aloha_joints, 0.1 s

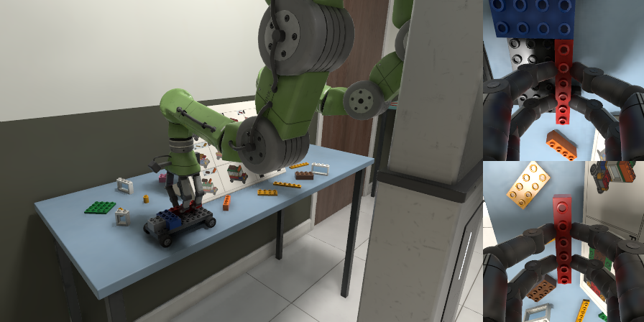R joints -6 -25 52 76 46 -129 52, 419 -162 100, 0 0 -100, 100 0 0, 9, tips 18 -13 145, 18 13 146, -18 13 145, -18 -13 145. L joints -3 -15 22 94 134 127 -44, 395 185 52, -2 1 -100, 100 -2 -2, 9, tips 19 12 145, 18 -13 145, -18 -13 145, -18 13 145. Torso joints 770. Base. Camera -237 587 413, 69 -66 -31, -69 -72 0
[-0.048, -0.255, 0.380, 1.634, 2.336, 2.225, -0.771, 0.07, 0.019, 0.012, 0.145, 0.018, -0.013, 0.145, -0.018, -0.013, 0.145, -0.018, 0.013, 0.145, -0.103, -0.443, 0.905, 1.331, 0.809, -2.245, 0.905, 0.07, 0.018, -0.013, 0.145, 0.018, 0.013, 0.146, -0.018, 0.013, 0.145, -0.018, -0.013, 0.145, 0.770, 0.000, 0.000, 0.000]

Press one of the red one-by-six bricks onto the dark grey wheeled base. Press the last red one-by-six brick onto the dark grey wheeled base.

[-0.045, -0.250, 0.373, 1.622, 2.340, 2.220, -0.771, 0.00, 0.019, -0.009, 0.135, 0.018, 0.017, 0.128, -0.018, 0.016, 0.129, -0.018, -0.017, 0.129, -0.104, -0.442, 0.907, 1.329, 0.811, -2.249, 0.908, 0.00, 0.018, 0.008, 0.136, 0.018, -0.016, 0.131, -0.018, -0.014, 0.131, -0.018, 0.014, 0.132, 0.769, 0.000, 0.000, 0.000]
